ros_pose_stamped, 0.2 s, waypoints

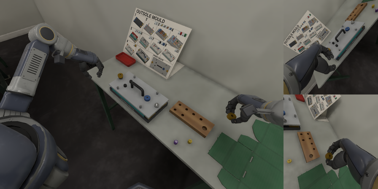R 476 -198 156, 3 7 -100, 96 26 5, 22, tips 15 28 124, 24 65 125, 7 65 125, -11 42 56, -22 42 51. L 486 401 163, 0 0 -100, -71 71 0, 24, tips 15 -27 125, 23 -66 125, 7 -66 125, -10 -40 66, -21 -39 59. Base. Camera 105 27 606, 60 22 -77, 34 -94 0
right_pose: {position: {x: 0.4760, y: -0.1978, z: 0.1558}, orientation: {x: -0.606, y: -0.795, z: -0.035, w: 0.009}}
right_gripper: {position: 0.0222}
right_thumb: {thumb_x: 0.0153, thumb_y: 0.0279, thumb_z: 0.1237}
right_index: {index_x: 0.0241, index_y: 0.0647, index_z: 0.1249}
right_middle: {middle_x: 0.0065, middle_y: 0.0654, middle_z: 0.1249}
right_ring: {ring_x: -0.0105, ring_y: 0.0424, ring_z: 0.0559}
right_little: {little_x: -0.0220, little_y: 0.0419, little_z: 0.0510}
left_pose: {position: {x: 0.4856, y: 0.4008, z: 0.1634}, orientation: {x: 0.382, y: -0.924, z: 0.002, w: 0.001}}
left_gripper: {position: 0.0237}
left_thumb: {thumb_x: 0.0149, thumb_y: -0.0273, thumb_z: 0.1249}
left_index: {index_x: 0.0233, index_y: -0.0659, index_z: 0.1255}
left_middle: {middle_x: 0.0065, middle_y: -0.0662, middle_z: 0.1251}
left_ring: {ring_x: -0.0097, ring_y: -0.0398, ring_z: 0.0658}
left_little: {little_x: -0.0210, little_y: -0.0394, little_z: 0.0594}
base: {forward: 0.0000, left: 0.0000, turn_left: 0.000}

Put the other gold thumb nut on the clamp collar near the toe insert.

right_pose: {position: {x: 0.4717, y: -0.1465, z: 0.1593}, orientation: {x: -0.538, y: -0.842, z: -0.034, w: 0.012}}
right_gripper: {position: 0.0074}
right_thumb: {thumb_x: 0.0161, thumb_y: 0.0368, thumb_z: 0.1213}
right_index: {index_x: 0.0235, index_y: 0.0608, index_z: 0.1239}
right_middle: {middle_x: 0.0062, middle_y: 0.0612, middle_z: 0.1239}
right_ring: {ring_x: -0.0108, ring_y: 0.0426, ring_z: 0.0556}
right_little: {little_x: -0.0213, little_y: 0.0410, little_z: 0.0515}
left_pose: {position: {x: 0.4856, y: 0.4006, z: 0.1633}, orientation: {x: 0.382, y: -0.924, z: 0.002, w: 0.001}}
left_gripper: {position: 0.0239}
left_thumb: {thumb_x: 0.0152, thumb_y: -0.0266, thumb_z: 0.1248}
left_middle: {middle_x: 0.0065, middle_y: -0.0663, middle_z: 0.1250}
left_ring: {ring_x: -0.0098, ring_y: -0.0399, ring_z: 0.0659}
left_little: {little_x: -0.0215, little_y: -0.0394, little_z: 0.0587}
base: {forward: 0.0001, left: 0.0002, turn_left: 0.000}
